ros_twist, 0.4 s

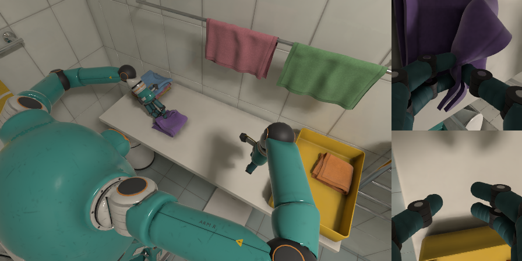R 409 -383 988, 17 19 -97, 98 2 18, 28, tips 0 -23 146, 12 22 147, -12 22 147. L 433 64 912, 4 -66 -75, 8 -75 66, 1, tips 0 10 145, 12 -8 145, -12 -8 145. Base. Camera -9 -459 1667, 48 37 -79, 58 -81 -2

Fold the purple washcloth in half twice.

right_twist: {linear: {x: 0.000, y: 0.000, z: 0.000}, angular: {x: 0.00, y: 0.00, z: 0.00}}
right_gripper: {position: 0.028}
right_thumb: {thumb_x: 0.000, thumb_y: 0.000, thumb_z: 0.000}
right_index: {index_x: 0.000, index_y: 0.000, index_z: 0.000}
right_middle: {middle_x: 0.000, middle_y: 0.000, middle_z: 0.000}
left_twist: {linear: {x: 0.000, y: 0.007, z: -0.010}, angular: {x: -0.01, y: 0.00, z: 0.00}}
left_gripper: {position: 0.000}
left_thumb: {thumb_x: 0.000, thumb_y: 0.000, thumb_z: 0.000}
left_index: {index_x: 0.000, index_y: 0.000, index_z: 0.000}
left_middle: {middle_x: 0.000, middle_y: 0.000, middle_z: 0.000}
cmd_vel: {linear: {x: 0.000, y: 0.000}, angular: {z: 0.000}}
